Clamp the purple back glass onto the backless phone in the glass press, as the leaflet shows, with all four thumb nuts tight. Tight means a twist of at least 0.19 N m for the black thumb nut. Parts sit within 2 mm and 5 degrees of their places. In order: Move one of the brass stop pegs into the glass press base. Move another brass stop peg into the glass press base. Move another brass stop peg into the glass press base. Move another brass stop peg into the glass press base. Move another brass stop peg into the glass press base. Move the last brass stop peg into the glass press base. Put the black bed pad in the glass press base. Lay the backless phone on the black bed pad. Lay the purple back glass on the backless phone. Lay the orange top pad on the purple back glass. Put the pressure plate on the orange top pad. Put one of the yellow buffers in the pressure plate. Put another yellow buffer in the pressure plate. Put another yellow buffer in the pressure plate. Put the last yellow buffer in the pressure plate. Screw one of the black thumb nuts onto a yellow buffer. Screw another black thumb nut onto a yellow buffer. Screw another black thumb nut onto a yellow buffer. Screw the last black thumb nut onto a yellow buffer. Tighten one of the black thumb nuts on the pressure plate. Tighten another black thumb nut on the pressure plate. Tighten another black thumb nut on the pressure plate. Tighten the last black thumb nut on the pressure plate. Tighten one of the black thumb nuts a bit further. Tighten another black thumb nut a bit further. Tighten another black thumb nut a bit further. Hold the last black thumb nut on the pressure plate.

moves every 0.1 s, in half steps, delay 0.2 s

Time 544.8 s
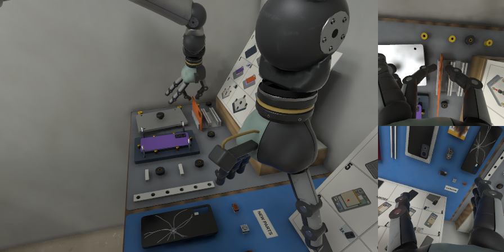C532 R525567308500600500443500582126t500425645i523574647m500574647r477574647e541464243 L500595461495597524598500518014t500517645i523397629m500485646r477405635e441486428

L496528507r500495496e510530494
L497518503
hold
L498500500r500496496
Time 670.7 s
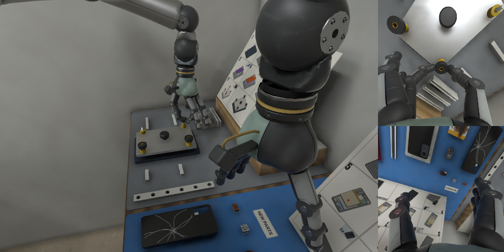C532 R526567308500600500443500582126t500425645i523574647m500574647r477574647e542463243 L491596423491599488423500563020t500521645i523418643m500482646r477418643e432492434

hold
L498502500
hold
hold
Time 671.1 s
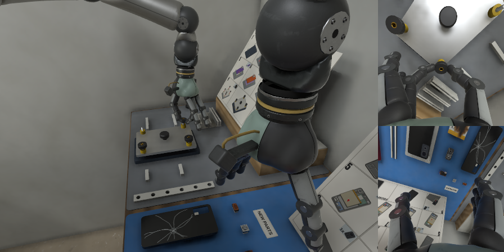C532 R526567308500600500443500582126t500425645i523574647m500574647r477574647e542463243 L491597423491599488423500563021t500521645i523416642m500482646r477416642e432492434

L498500500
L498502500
hold
hold
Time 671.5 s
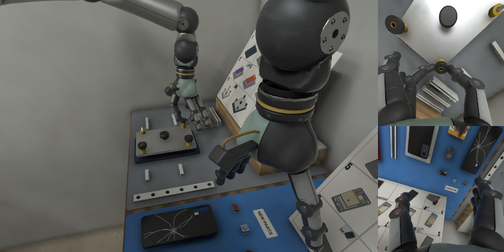C532 R526567308500600500443500582126t500425645i523574647m500574647r477574647e542463243 L491597423491599488423500563021t500521645i523416642m500482646r477416642e432492433

hold
L496500501
hold
L498502500m500509497
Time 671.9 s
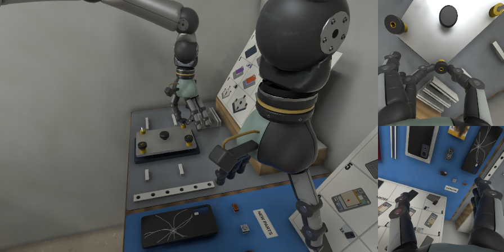C532 R526567308500600500443500582126t500425645i523574647m500574647r477574647e542463243 L491598423491599488423500563021t500521645i523416642m500482646r477416642e432493433

Lt500495498i500502501m500511496r500502501
Lt500494498i500503502m500513496r500503502
Lt500495498i500504502m500511496r500504502
L498500502t500494498i500504502m500512496
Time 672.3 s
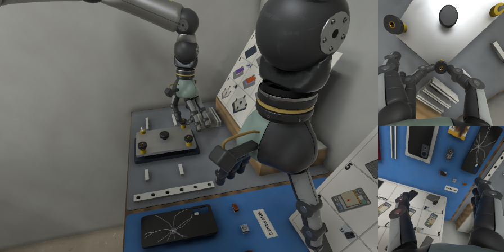C532 R526567308500600500443500582126t500425645i523574647m500574647r477574647e542463243 L491598423491599488423500563020t500520645i523417643m500482646r477417643e432493433

L498502502t500493498m500514495
Lt500492497i500502501m500516494r500502501
L498502502t500491497m500517494
hold
L496502499i500501500r500501500
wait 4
L498502500
L496502499
L496498501
L498498502
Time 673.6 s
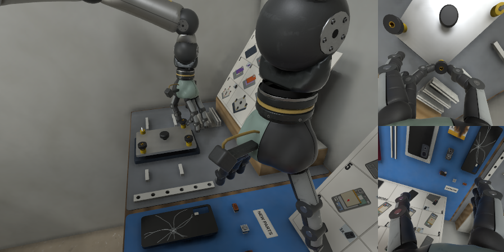C532 R525567308500600500443500582126t500425645i523574647m500574647r477574647e542463243 L491598423491599488423500563019t500520644i523422645m500483646r477422645e432493433

hold
L498496498
L496498499
L496500499t500492498m500514495
L496500499t500493498m500512495
L496502499t500492498m500514495
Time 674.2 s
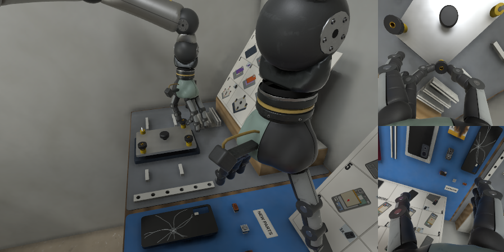C532 R526567308500600500443500582126t500425645i523574647m500574647r477574647e542463243 L491598423491599488423500563020t500520644i523422645m500483646r477422645e432493433

L498504498t500491497m500516494
Lm500517494
L496502499
L496498499
L495498497
L494498499
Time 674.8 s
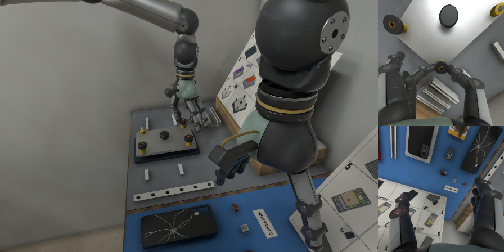C532 R525567308500600500443500582126t500425645i523574647m500574647r477574647e542463243 L491598423491599488423500563019t500520645i523422645m500483646r477422645e432493433

L496496501t500492497m500515494
Lt500491497m500516494
L496498499
L496500499m500517493
L498502498
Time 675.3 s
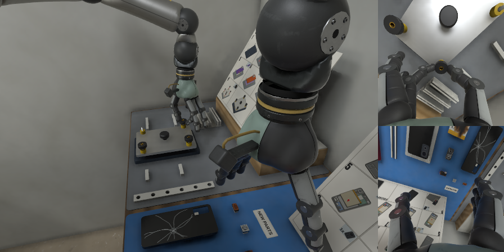C532 R526567308500600500443500582126t500425645i523574647m500574647r477574647e542463243 L491598423491599488423500563020t500520645i523422645m500483646r477422645e431493434

L498504498
hold
L496504501
L495500503
L498498500
L498500498
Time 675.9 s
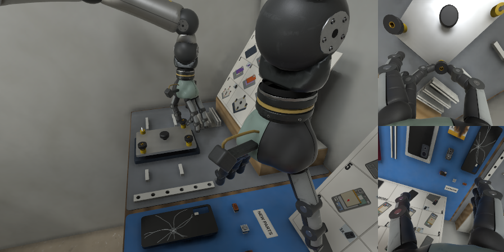C532 R525567308500600500443500582126t500425645i523574647m500574647r477574647e542463243 L491598423491599488423500563019t500520645i523422645m500483646r477422645e432493433

L498502498
Lt500492498m500515495
L498504500t500491497m500516494
hold
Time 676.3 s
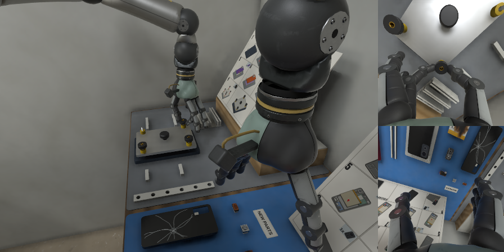C532 R525567308500600500443500582126t500425645i523574647m500574647r477574647e542463243 L491598423491599488423500563019t500520645i523422645m500483646r477422645e432493433

L500500502
L500498500
hold
L500502500
hold
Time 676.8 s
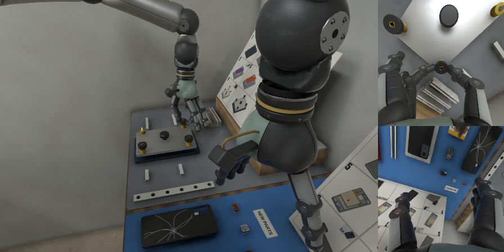C532 R525567308500600500443500582126t500425645i523574647m500574647r477574647e542463243 L491598423491599488423500563019t500520645i523422645m500483646r477422645e432493433

L498502498
L500502500
L502500500
L498500498
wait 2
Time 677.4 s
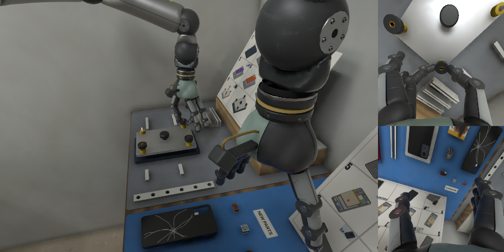C532 R525567308500600500443500582126t500425645i523574647m500574647r477574647e542463243 L491598423490599488423500563019t500521645i523422645m500483646r477422645e432493433

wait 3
L500496498
L501498496
L501498496t500491497m500513495
L498494498t500490497m500514495
L497496497
L498500498t500489496m500515494
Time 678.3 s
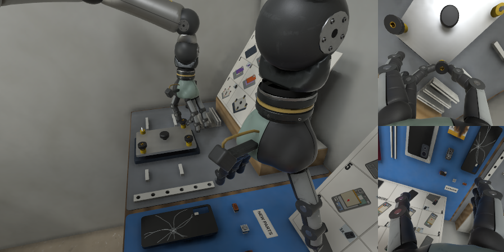C532 R525567308500600500443500582126t500425645i523574647m500574647r477574647e542463243 L491598423491599488423500563019t500521645i523422645m500484646r477422645e432493433

L498502498
L498502498t500492498m500510497
L498504498t500492497m500511496
L497502497t500491497m500513495
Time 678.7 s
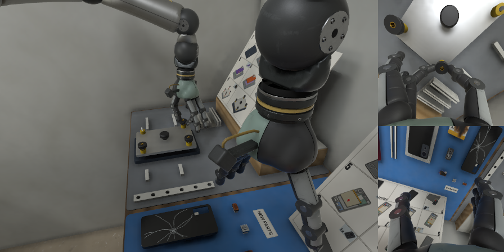C532 R525567308500600500443500582126t500425645i523574647m500574647r477574647e542463243 L491598423491599488423500563019t500521645i523422645m500484646r477422645e432493433

L497500495t500489496m500515494
L495498497
L496498499
L496500499
L496502499t500491498m500512496
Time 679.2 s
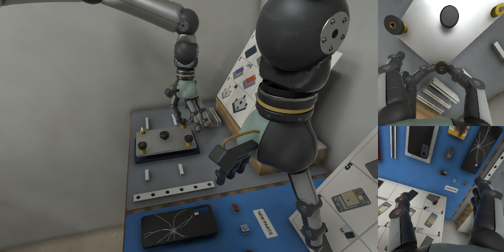C532 R526567308500600500443500582126t500425645i523574647m500574647r477574647e542463243 L491598423491599488423500563019t500521645i523422645m500484646r477422645e432493433

Lt500494499m500507498
L496504499t500493498m500509497
L495504497t500492497m500511496
L492500498t500491497m500513495
L494498499t500490497m500515495
L496500499m500516494
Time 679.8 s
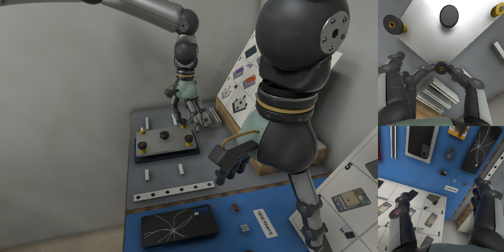C532 R525567308500600500443500582126t500425645i523574647m500574647r477574647e542463243 L491598423491599488423500563020t500521645i523422645m500483646r477422645e432494433

L498502500
hold
L496504499
hold
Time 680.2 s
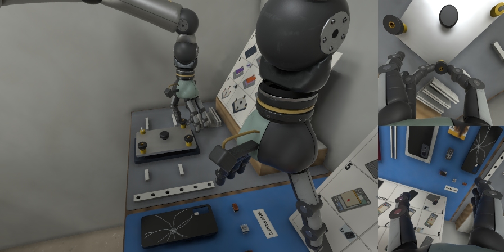C532 R525567308500600500443500582126t500425645i523574647m500574647r477574647e542463243 L491598423491599488423500563019t500520644i523422645m500483646r477422645e432494434

L494500501
hold
L496500501
L498502502
hold
L496504501
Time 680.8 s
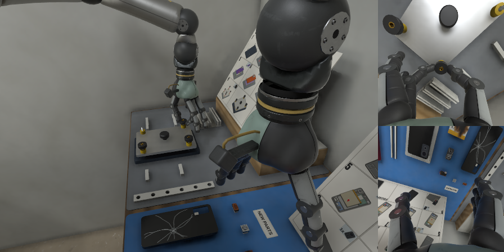C532 R526567308500600500443500582126t500425645i523574647m500574647r477574647e542463243 L491598423491599488423500563019t500520644i523422645m500483646r477422645e431494434

L496502501
L495500505
L497500503
hold
hold
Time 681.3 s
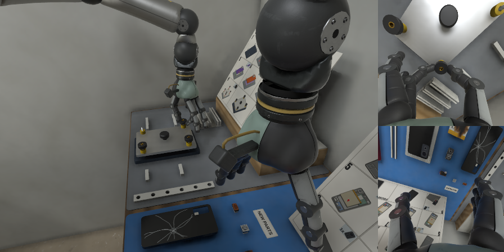C532 R526567308500600500443500582126t500425645i523574647m500574647r477574647e542463243 L491598423491599488423501563019t500520644i523422645m500482646r477422645e431494434

L498502502
hold
L497500503
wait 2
L498500502
hold
L498502502
hold
L499500504
L499498504
L500500502
hold
L498502502
hold
L500500502
L501498504
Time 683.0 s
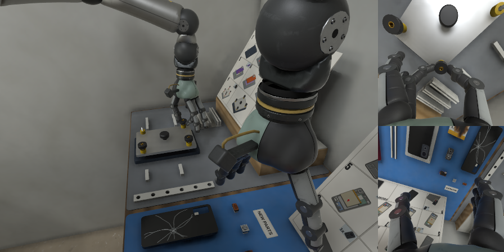C532 R525567308500600500443500582126t500425645i523574647m500574647r477574647e542463243 L491598423491599488423500563019t500520644i523422645m500482646r477422645e432494433

L500498502
hold
L500500502
L500502502
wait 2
L503498503
L502498502
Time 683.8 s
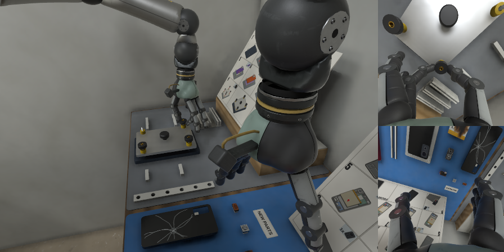C532 R525567308500600500443500582126t500425645i523574647m500574647r477574647e542463243 L491598423491599488423500563019t500520645i523422645m500482646r477422645e432494433

L500500500
hold
L500502500
hold
L500500500
L502498500
hold
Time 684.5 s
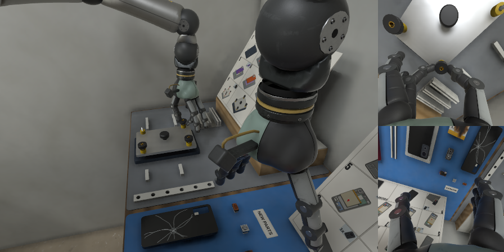C532 R525567308500600500443500582126t500425645i523574647m500574647r477574647e542463243 L491598423491599488423500563019t500520645i523422645m500483646r477422645e432494433

L500500498
hold
L500502500
hold
L500498498
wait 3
L500500498
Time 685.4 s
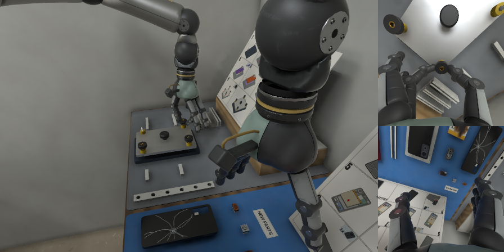C532 R525567308500600500443500582126t500425645i523574647m500574647r477574647e542463243 L491598423491599488423500563019t500521645i523422645m500483646r477422645e432494433

L498502498
hold
L501500496
L498498498
hold
L498500498
L498502498t500493498m500510497
Lt500492497m500511496
Lt500490497m500513496
L499500496t500489496m500515495
L497498493
hold
L497496495
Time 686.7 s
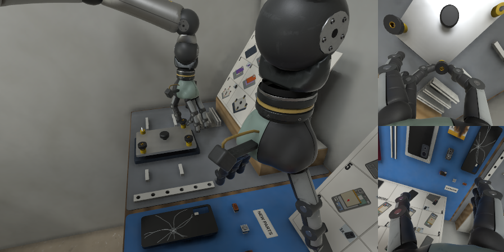C532 R525567308500600500443500582126t500425645i523574647m500574647r477574647e542463243 L491598423491599488423500563019t500521645i523422645m500484646r477422645e432494433

hold
L497498497
L497500497
L497502497
L498504498
L497504497
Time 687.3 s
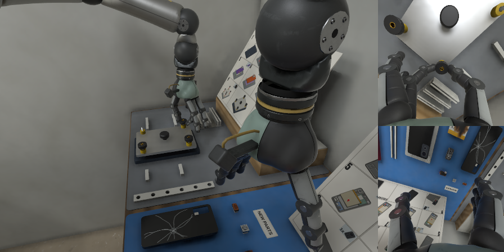C532 R526567308500600500443500582126t500425645i523574647m500574647r477574647e542463243 L491598423491599488423500563019t500521645i523422645m500484646r477422645e432494434

L495502495
L493500494
L496498499
hold
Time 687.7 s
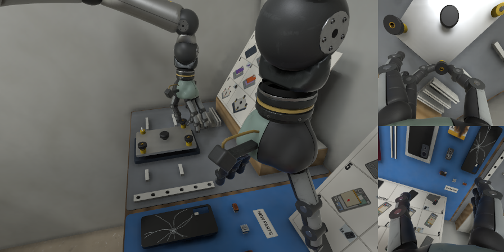C532 R525567308500600500443500582126t500425645i523574647m500574647r477574647e542463243 L491598423491599488423500563019t500521645i523422645m500484646r477422645e432494434

L496502499
Lt500493498m500510497
L496502499t500492498m500512496
Lt500491497m500514495
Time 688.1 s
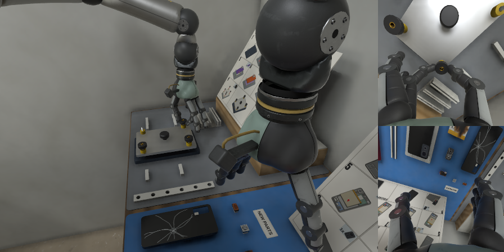C532 R525567308500600500443500582126t500425645i523574647m500574647r477574647e542463243 L491598423491599488423500563019t500521645i523422645m500483646r477422645e431494434

L492500498t500490497m500515494
L494500499
L498500500
L498502500
hold
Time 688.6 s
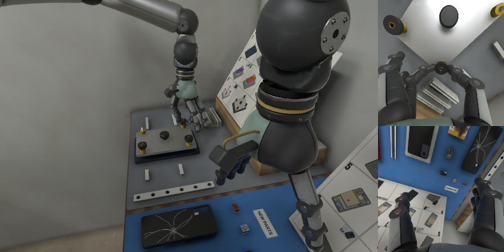C532 R526567308500600500443500582126t500425645i523574647m500574647r477574647e542463243 L491598423491599488423501563019t500520645i523422645m500483646r477422645e431494434

L496502499
hold
hold
L498498500
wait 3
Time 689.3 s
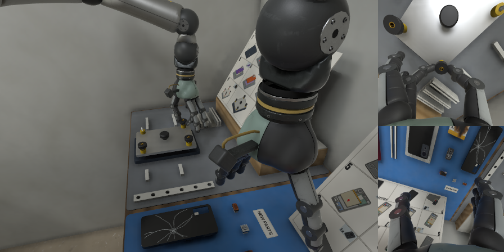C532 R526567308500600500443500582126t500425645i523574647m500574647r477574647e542463243 L491598423491599488423500563019t500521645i523422645m500483646r477422645e432494433

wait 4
Lt500493498m500511496
Lt500498499m500503499
Lt500501500m500499500
hold
Lt500501500
Lt500501500m500499500
Lt500504500m500497500
Lt500508500i500491495m500491500r500491495
Lt500507500i500483491m500492500r500486492
Lt500504500i500485492r500486492
Li500487492m500498500r500484490
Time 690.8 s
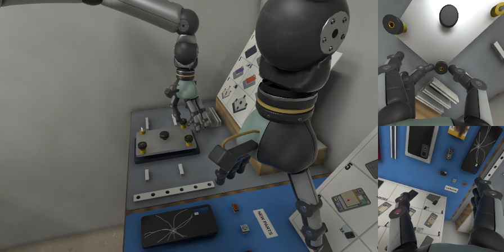C532 R525567308500600500443500582126t500425645i523574647m500574647r477574647e542463243 L491598423491599488423500563032t500526645i523419643m500477647r477419643e432494433

Li500490492r500488492
Li500491493r500491493
hold
Lr500498498
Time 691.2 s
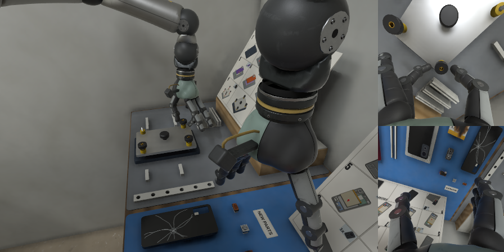C532 R525567308500600500443500582126t500425645i523574647m500574647r477574647e542463243 L491598423491599488423500563038t500529645i523402633m500473647r477400632e432494433

L498494500r500496497
L496490499
L496484499r500497497
L497478505500506500500r500499499
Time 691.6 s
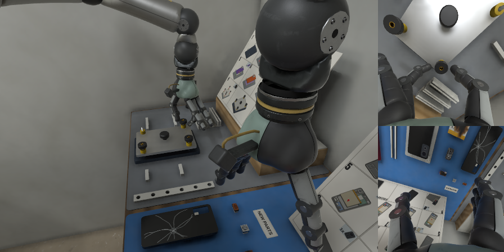C532 R526567308500600500443500582126t500425645i523574647m500574647r477574647e542463243 L491598423491599488423500563038t500529645i523398629m500473647r477399631e432494433

L500476527497532503500t500496499m500506499r500501501
L501478549496558507500t500499500m500501500r500500501e551462474
L507484563496574509500t500496499m500506499r500501501e570462460
L507492571498580510500t500501500m500498500r500500499e571482456
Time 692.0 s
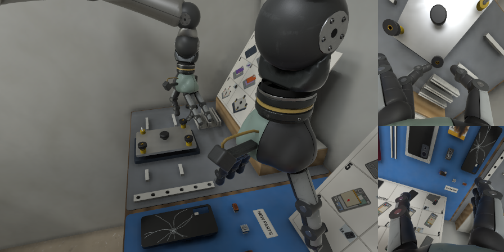C532 R525567308500600500443500582126t500425645i523574647m500574647r477574647e542463243 L491594427487599489434500575035t500528645i523398629m500475646r477397629e432491433

L507496571498584510500e570498452
L505494571500586510500r500498498e562508452
L505494571502584511500r500496496e555512457
L501496570504584511500r500496496e540512468
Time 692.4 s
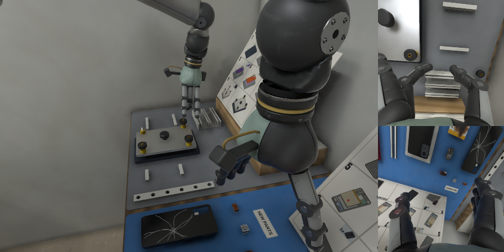C532 R526567308500600500443500582126t500425645i523574647m500574647r477574647e542463243 L493592443476597498489500599034t500527644i523398629m500475646r477401632e446486424

L501498570506586510500e520514484
L499500569506584510500r500496496e502524500
L497506569506582510500r500496496e489526512
L497520569507582508500e474530523
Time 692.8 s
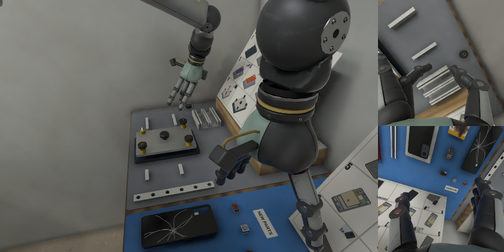C532 R526567308500600500443500582126t500425645i523574647m500574647r477574647e542463243 L494591457472595515544499590036t500528644i523398629m500474646r477400632e453488418

L499548561507576506500e471542522
L495572548507562504500e473560519
L498560526506536501500e487552505
L498534508e501534496
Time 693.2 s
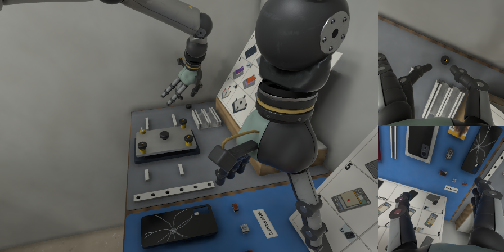C532 R525567308500600500443500582126t500425645i523574647m500574647r477574647e541463243 L494599473482592534590501544036t500528644i523398629m500474646r477400632e448494423

L500514498e504518493
Le503510495
hold
hold
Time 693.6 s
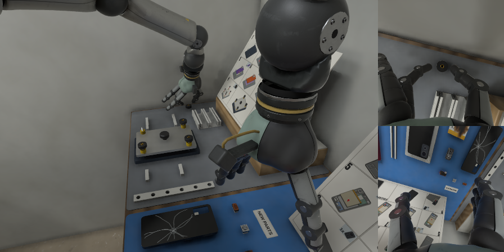C532 R526567308500600500443500582126t500425645i523574647m500574647r477574647e542463243 L494606476486591538594500535036t500528644i523398629m500474646r477400632e446501424

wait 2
L500502500
L502508502
L500514500e513530487
L498516500t500499500m500501500r500497497e511534488
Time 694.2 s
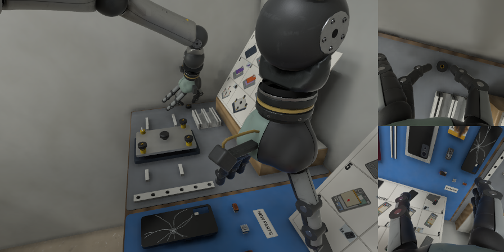C532 R525567308500600500443500582126t500425645i523574647m500574647r477574647e542463243 L494606476486591538594500535036t500528644i523398629m500474646r477400632e446501423

L496516499e508530490
L498510500t500496500i500501501m500507499r500499499
Lt500498501i500500499m500502501r500497497
Lt500496501m500504501
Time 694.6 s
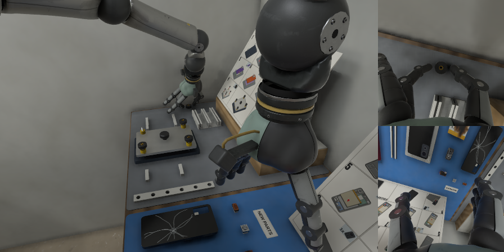C532 R526567308500600500443500582126t500425645i523574647m500574647r477574647e542463243 L495610477486592538594500535035t500527644i523398629m500474646r477401632e447507422

Lt500496501i500499499m500503501
Lt500495500m500505500
Lt500494500m500506500
Lt500493500m500506500
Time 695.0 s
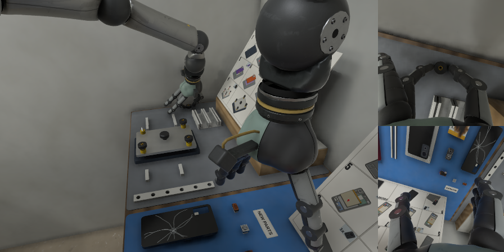C532 R525567308500600500443500582126t500425645i523574647m500574647r477574647e542463243 L495610477486591538594500535030t500525645i523400632m500478647r477402633e447507422

Lt500493499m500506500
Lt500496498m500505498
Lt500492497i500501500m500511496r500498498
Lt500488496i500504504m500516493r500502501
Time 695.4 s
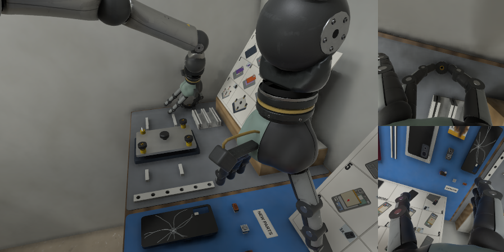C532 R526567308500600500443500582126t500425645i523574647m500574647r477574647e542463243 L495610477486591538594499535023t500523646i523399631m500482648r477402633e447507422

Lt500487495i500507506m500516493r500504503
Li500507505m500516493r500505504
Lt500487496i500506505r500503502
Li500505504r500502501
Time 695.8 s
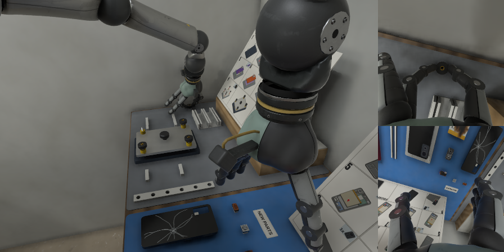C532 R526567308500600500443500582126t500425645i523574647m500574647r477574647e542463243 L495610477486591538594499535020t500522645i523403634m500484646r477406637e447507422

L495496497i500506504m500516494
L495492497i500504502r500503502
L496490499t500489497i500501501m500514495r500505503
L498488500t500493498m500509497r500505503
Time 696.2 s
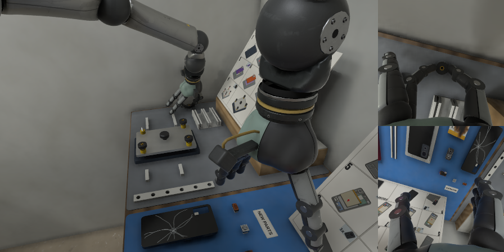C532 R526567308500600500443500582126t500425645i523574647m500574647r477574647e542463243 L495610477486591538594500535020t500522645i523410639m500484646r477410639e447507422

L498484500t500494498i500494496m500508497r500502501
L497480495
L484470478500506500500i500495497
L469462456500514500500
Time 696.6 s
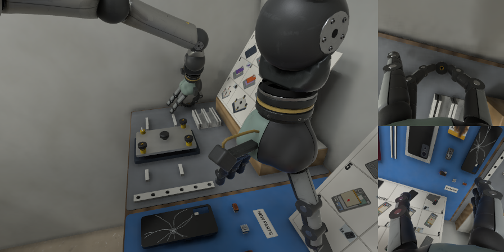C532 R525567308500600500443500582126t500425645i523574647m500574647r477574647e542463243 L495608477486592538594500535021t500522645i523413641m500483647r477415642e447505423

L456454441500520500500m500510497e430456550
L451450428500524500500t500493498i500499499m500511496r500501501e420460546
L446452418500528500500t500491497i500501500m500514495r500502501e427462535
L439458407500532502500t500490497i500502501m500515494
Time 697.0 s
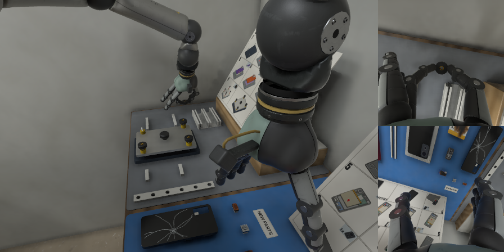C532 R526567308500600500443500582126t500425645i523574647m500574647r477574647e541463243 L490601469489591539596500527021t500521645i523409639m500483647r477414642e435496432

L431468397500534502500t500489496i500505503m500517493r500501500
L428486392498536502500t500488496i500507504m500517493r500502501
L427496387498538502500r500503501
L427500384500538500500r500504502
